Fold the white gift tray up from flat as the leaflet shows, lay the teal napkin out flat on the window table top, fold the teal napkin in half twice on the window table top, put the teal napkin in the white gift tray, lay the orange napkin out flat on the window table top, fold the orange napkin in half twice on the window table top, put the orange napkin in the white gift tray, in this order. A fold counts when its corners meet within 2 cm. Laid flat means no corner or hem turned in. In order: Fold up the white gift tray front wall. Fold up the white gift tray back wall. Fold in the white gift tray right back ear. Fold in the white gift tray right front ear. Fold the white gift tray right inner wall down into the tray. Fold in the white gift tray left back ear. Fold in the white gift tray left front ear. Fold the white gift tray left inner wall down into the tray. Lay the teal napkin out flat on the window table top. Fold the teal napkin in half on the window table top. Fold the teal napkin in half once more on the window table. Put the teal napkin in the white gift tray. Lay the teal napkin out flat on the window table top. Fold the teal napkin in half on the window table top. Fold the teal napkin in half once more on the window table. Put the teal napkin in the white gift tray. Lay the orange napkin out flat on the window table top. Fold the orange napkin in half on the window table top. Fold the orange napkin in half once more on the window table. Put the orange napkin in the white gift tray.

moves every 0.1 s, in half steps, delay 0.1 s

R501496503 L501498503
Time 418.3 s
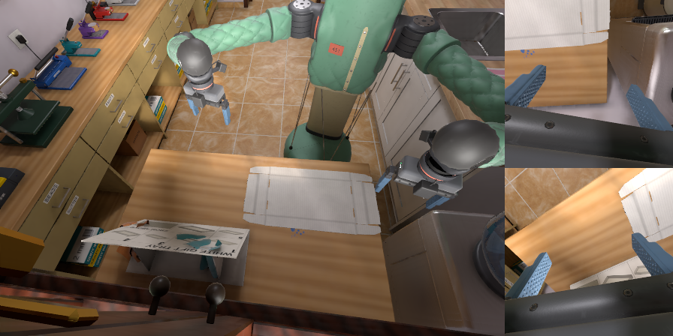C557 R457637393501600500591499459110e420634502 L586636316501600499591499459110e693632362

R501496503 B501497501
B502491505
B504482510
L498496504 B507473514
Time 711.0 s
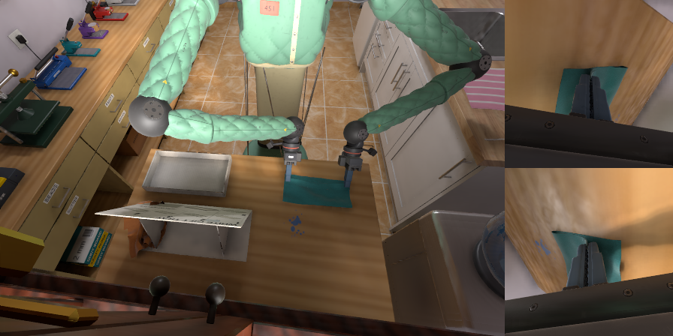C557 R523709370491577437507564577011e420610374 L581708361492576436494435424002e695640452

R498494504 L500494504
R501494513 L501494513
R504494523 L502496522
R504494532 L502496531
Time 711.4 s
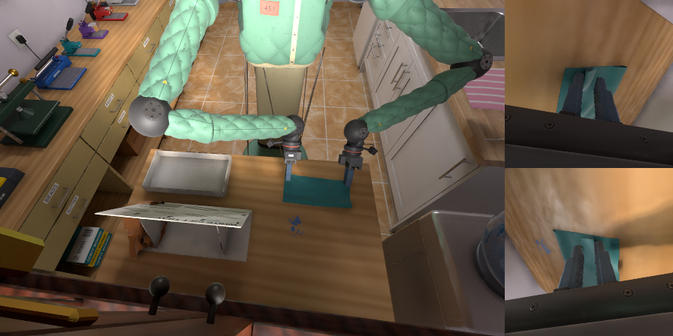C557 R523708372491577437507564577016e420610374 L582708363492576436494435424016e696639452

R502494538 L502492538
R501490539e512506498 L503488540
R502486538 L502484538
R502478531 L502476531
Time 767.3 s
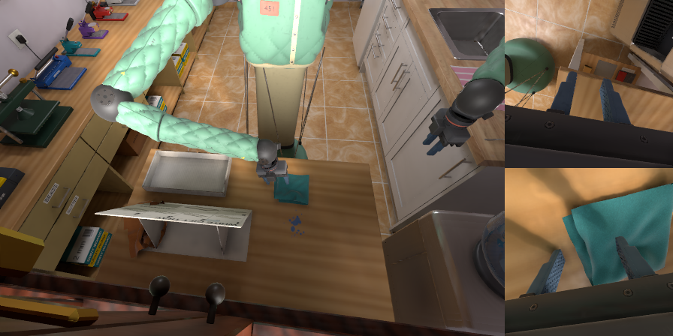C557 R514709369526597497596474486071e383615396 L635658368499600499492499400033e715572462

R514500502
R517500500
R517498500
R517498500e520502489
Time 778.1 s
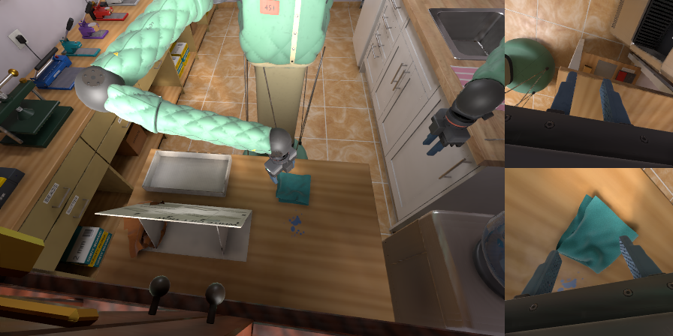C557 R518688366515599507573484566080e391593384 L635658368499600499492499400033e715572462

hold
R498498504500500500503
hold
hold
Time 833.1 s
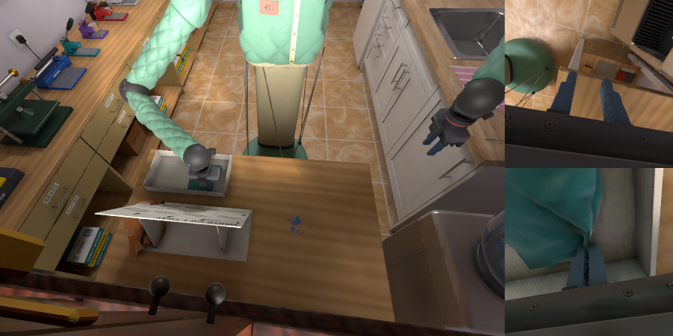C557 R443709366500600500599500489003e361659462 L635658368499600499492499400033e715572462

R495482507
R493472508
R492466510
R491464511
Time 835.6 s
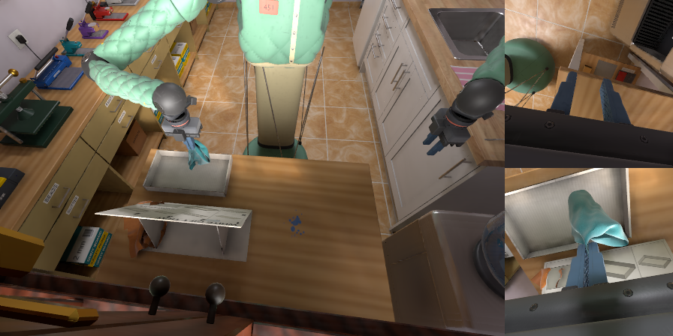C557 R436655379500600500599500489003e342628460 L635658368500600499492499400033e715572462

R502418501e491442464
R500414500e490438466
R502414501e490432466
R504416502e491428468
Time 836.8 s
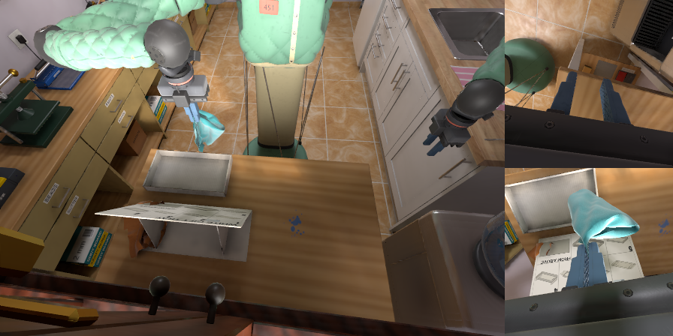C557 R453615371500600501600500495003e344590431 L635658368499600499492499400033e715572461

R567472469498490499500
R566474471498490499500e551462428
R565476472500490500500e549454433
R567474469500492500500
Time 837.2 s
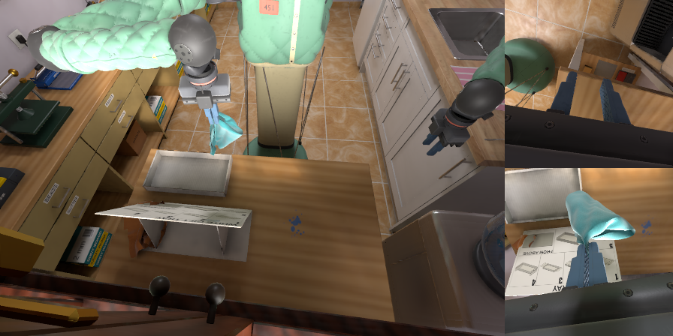C557 R468610364500600501600500503003e354582415 L635658368500600499492499400033e715572462

R567486469499492497500
R571496468499490497500e563500435
R571500468498488499500
R574502467500488500500
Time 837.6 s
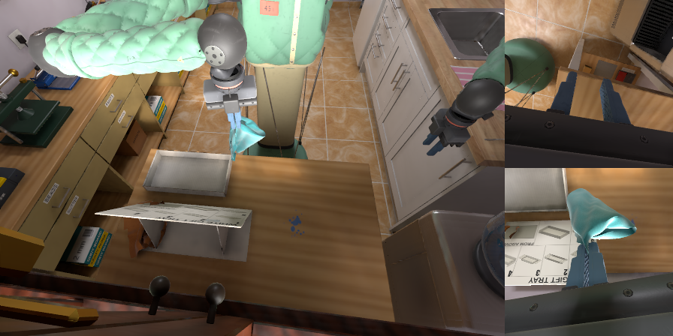C557 R484608356500600501600500510003e366577402 L635658368499600499492499400033e715572462

R574500467500488500500
R576506468498488499500
R575504470498488499500
R572502471498490499500
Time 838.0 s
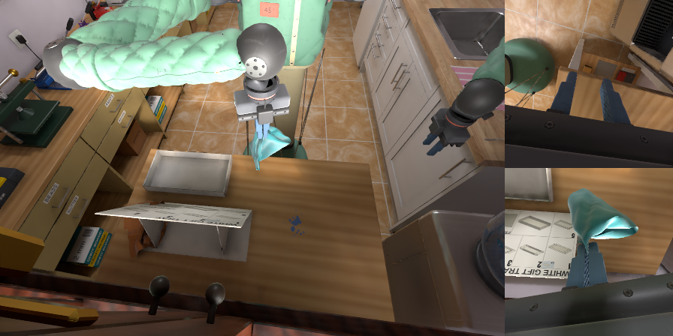C557 R500609348500600501598500519003e381578389 L635658368499600499492499400033e715573462

R573500469498490499500e574498455
R573500469500488500500
R566500471500490500500
R561504473499490497500
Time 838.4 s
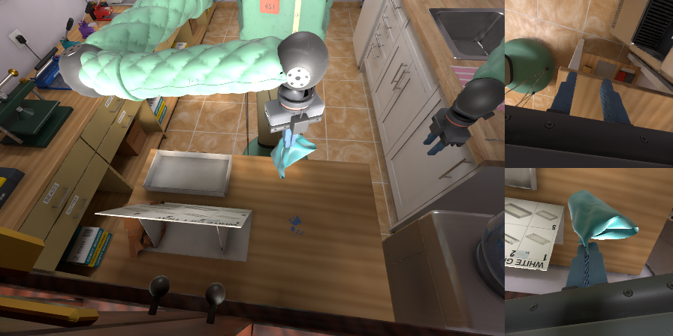C557 R516610341500600501596500527003e396577380 L635658368500600499492499400033e715571462

R548496476499492497500
R534496486498494499500
R517496494
hold
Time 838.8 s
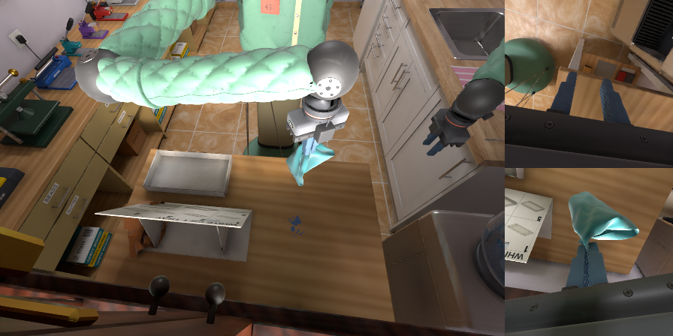C557 R526610337500600501595500532003e407577375 L635658368499600499492499400033e715571462

hold
hold
hold
hold
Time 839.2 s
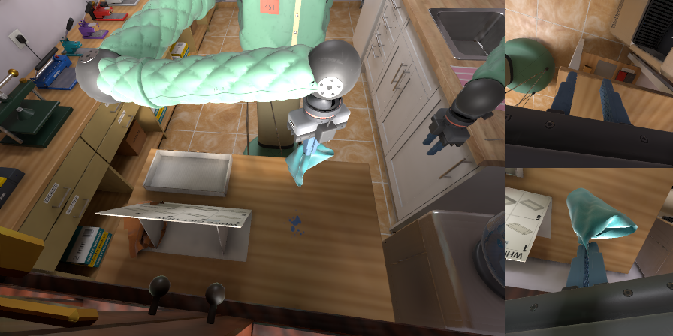C557 R526610336500600500595500532003e407577374 L635658368500600499492499400033e715571462

hold
hold
hold
hold
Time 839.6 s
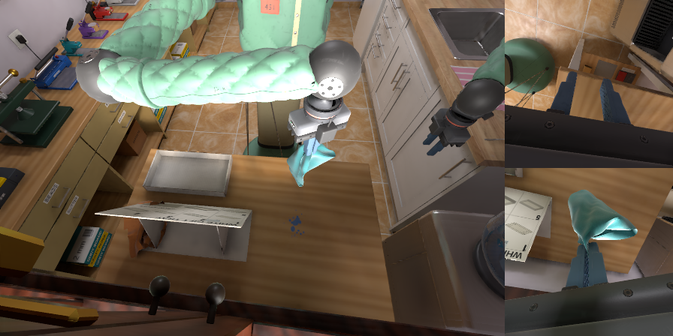C557 R526610336500600500595500532003e407577374 L635658368499600499492499400033e715571462

hold
hold
hold
hold
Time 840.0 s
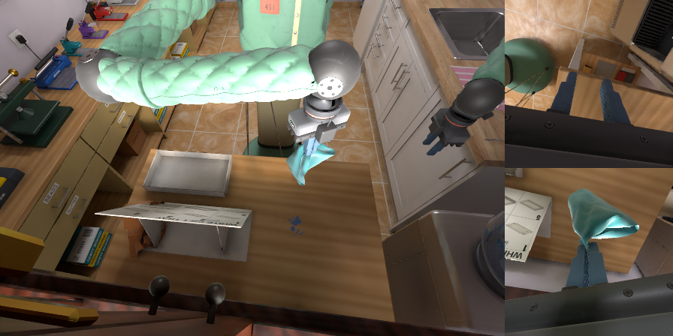C557 R526610336500600500595500532003e407577374 L635658368499600499492499400033e715571462

hold
hold
hold
hold
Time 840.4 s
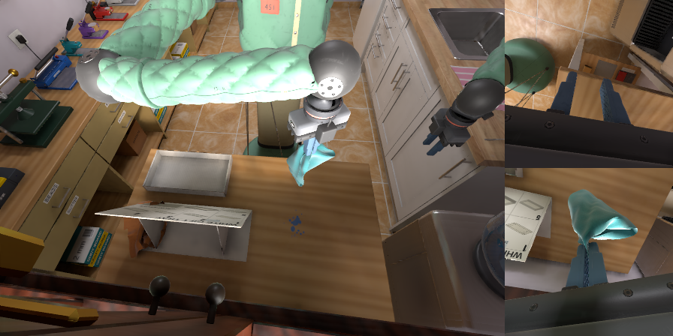C557 R526610336500600500595500532003e407577374 L635658368499600499492499400033e715571462

hold
hold
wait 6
R497496503500492500500 L489496500500498506500
R497496503500482500500 L477496497498498514500
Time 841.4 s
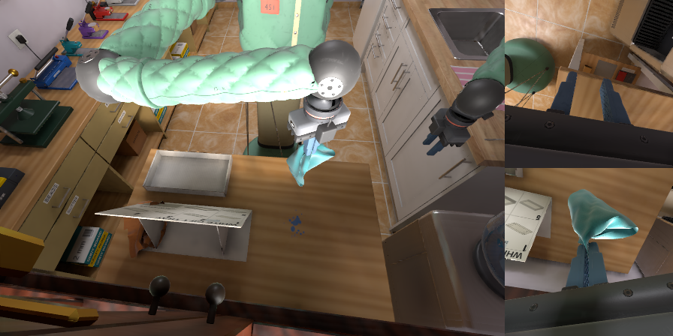C557 R526610336500600500595500532003e407577374 L635658368499600499492499400033e715571462

R498494504500474500500 L466498493495496522500
R498494504500468500500 L458498492496494526500
R498492504500464500500 L454498492497494529500
R497494503500464500500 L454498492496494531500
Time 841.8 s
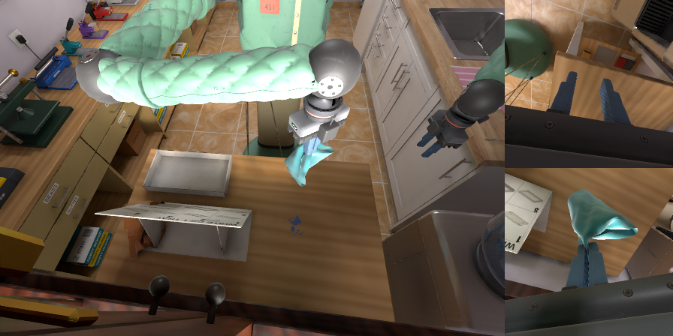C557 R526610337500600501588500548003e407577374 L629658366485599497496497400033e715571462

R498494504500466500500 L454496492496494531500
R498494504500466500500 L455494493497494529500
R498494506500464500500 L455494493497494529500
R498494506500464500500 L458496492496494531500
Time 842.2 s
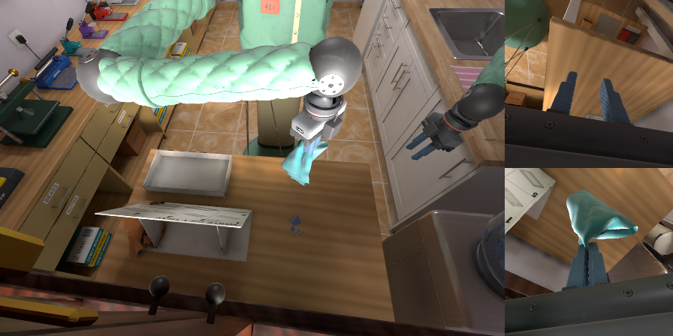C557 R526609337500600501572500569003e407577374 L619658364464593494501494400033e715571462

R498494504500464500500 L455494493496494531500
R497494503500466500500e508496497 L457492494497494529500
R497494503500466500500 L455494493497494529500
R497494503500464500500 L454496492496496531500
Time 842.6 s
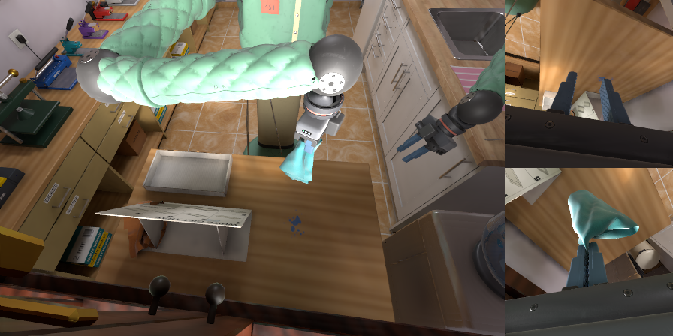C557 R526608337500600501552500586003e407577374 L610657362445583490507493400033e715572462

R499496502500464500500 L454496492496496531500
R499494502500466500500 L456492491496494531500
R498496504500466500500 L458492492497494529500
R496496505500464500500 L457494494497494529500
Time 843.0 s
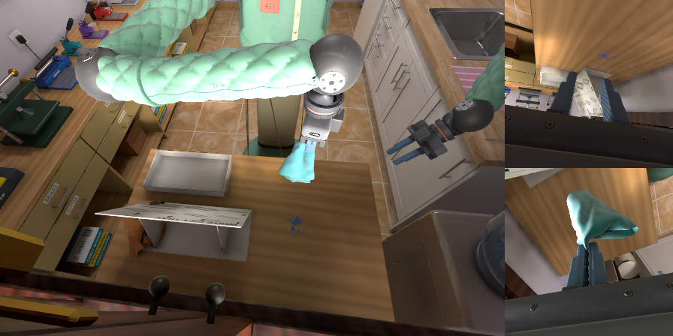C557 R525608337499600501527499596003e408576374 L601657360429569486512493401033e714576460

R497498503500464500500 L455492493496494531500
R497498503500464500500 L455492493496494531500
R498498504500466500500 L457492494497494529500
R498496504498466499500 L458492492497494529500
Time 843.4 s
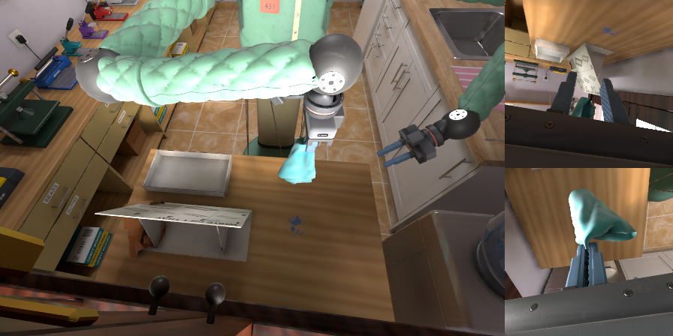C557 R525608337499600501501499600003e408577374 L592656357416551482518494402033e714582458

R498496504500466500500 L461490491495494528500
R497496503500464500500e508498497 L458490492496494531500
R498496504500464500500 L457490494496494531500
R498496504500466500500e505478498 L460492492497494529500e482596501
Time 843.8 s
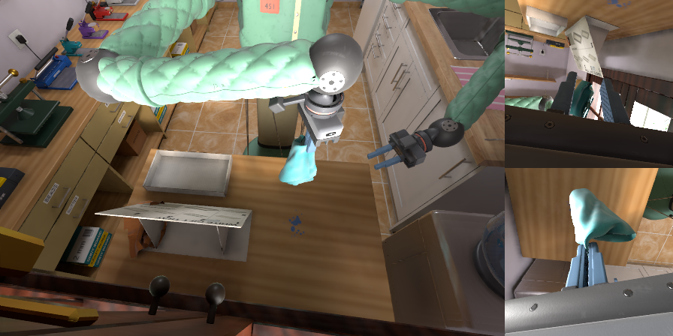C557 R525608336499600500475499597003e407577374 L584654355408531477523496403033e712593456

R498496504500468500500e503462499 L464492492498494527500e478608511
R497494501500470500500 L470492494497494524500e474612517
R497496503501476498500 L476492497496496520500
R497498503501482498500 L481494499498496516500e476580512
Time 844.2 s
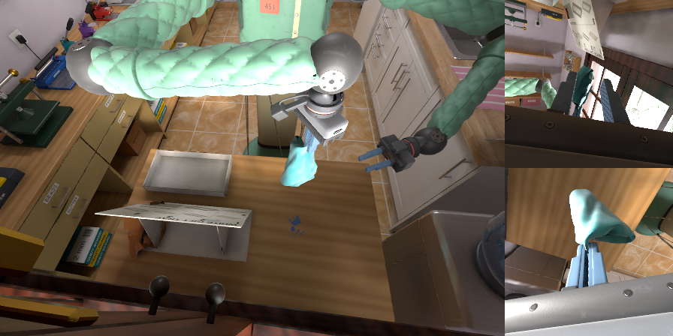C557 R525607336498600500452499588003e407571375 L576653353405512472528499404033e709612459

hold
hold
R499496502
hold
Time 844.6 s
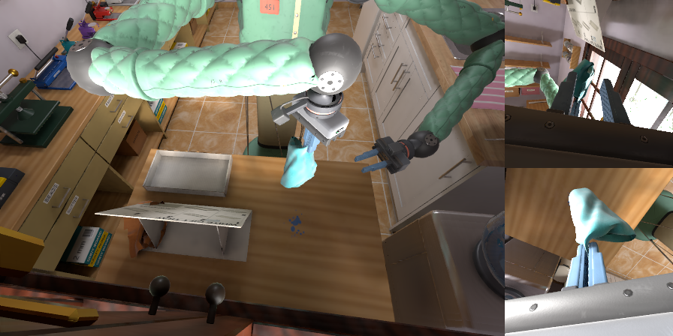C557 R525608336499600501445499584003e406571375 L574653352405505471529501404033e706620461

hold
hold
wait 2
L489494500507498505500e487532499
L481490499513496510503e480548501
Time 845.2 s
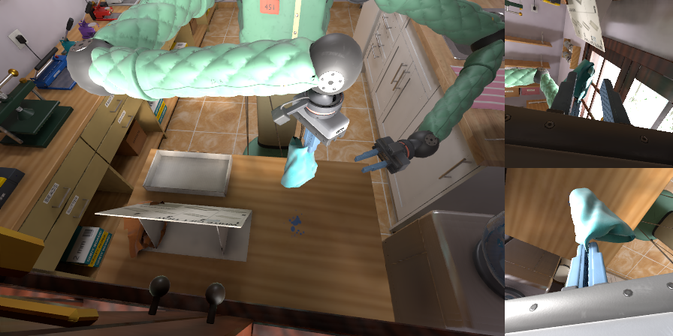C557 R525608336499600501445499584003e407571375 L574653352405505471529501404033e706620461

L473486498521494513500e477554499
L469482496526492515496e476552497
L465482495529492518500e474554494
Re508498497 L465482495529492518495e473552491
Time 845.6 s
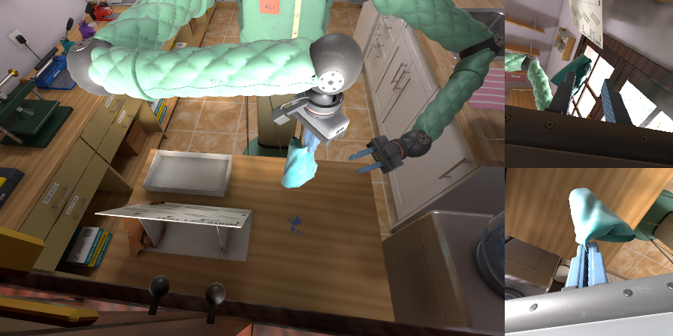C557 R525608336499600501445499584003e407571375 L568650351406500466533520408033e703629462

L465484495527492518500e473548491
L467484495527492518500e473546491
L468484494529492518500e472544489
L468482494529492518500e474540485
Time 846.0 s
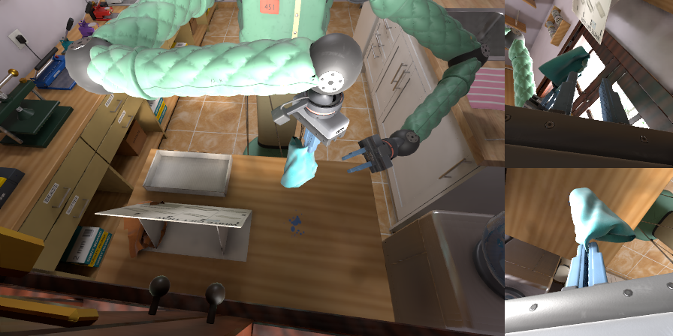C557 R525608336499600501445499584003e407570375 L561648349408495461533544417031e698639462

L466482493529492518503e474536483
L466486493528492516500e475534481
L466486493528492516500
L466486493527492518494e477526476
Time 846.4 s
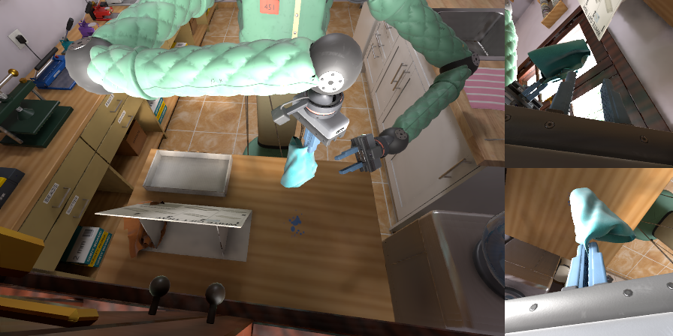C557 R525608336499600501445499584003e407570375 L554645347411493454531565430034e693646460

L466484493529492518500
L466482493529492518500e480516470
L468486494528492516500
L472488495524494514500
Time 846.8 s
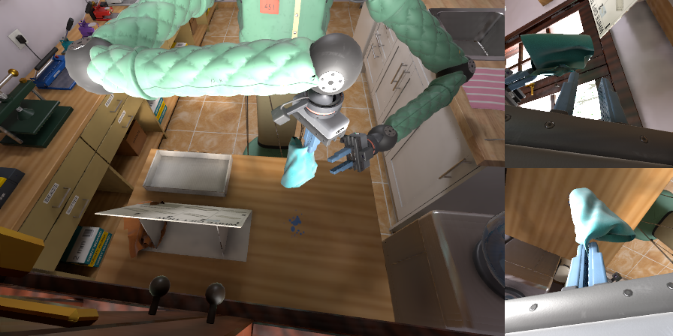C557 R525607336499600501445499584003e407570375 L547642344415492447524582448028e690649456

L477488497519494512500
L483490500513496510500
L490492503507498505500
hold
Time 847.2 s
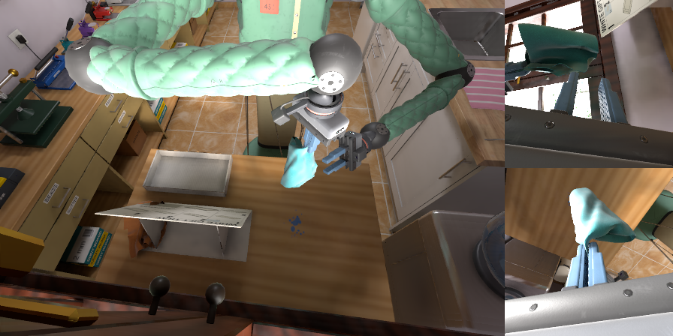C557 R525608336499600501445499584003e407570375 L543640343418492443519590460028e688650451

hold
L499498502
L497498501500500500503
L491498496
L482496491500500500496
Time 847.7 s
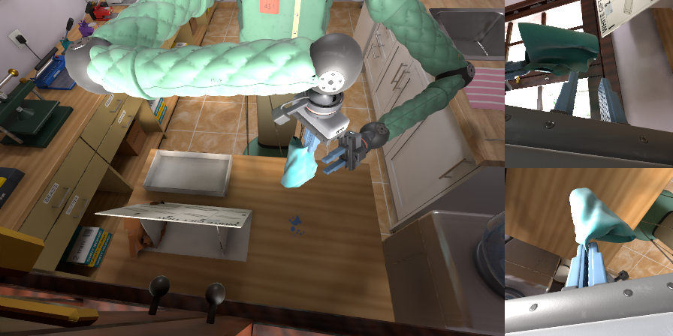C557 R525608336499600501445499584003e407570375 L543640343418492443519590461028e688650451

L476494486e488496454
L471494482501500498491
L466494482
L466492482
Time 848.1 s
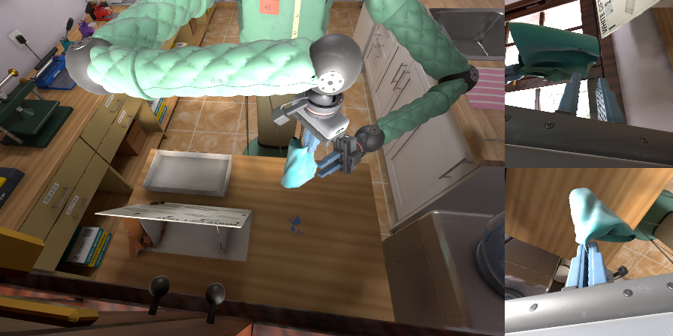C557 R525608336499600501445499584003e407571375 L538640339418493443519590461022e686648443

L466494484
L467494485498500499496
L474494489
L481494492500500500500
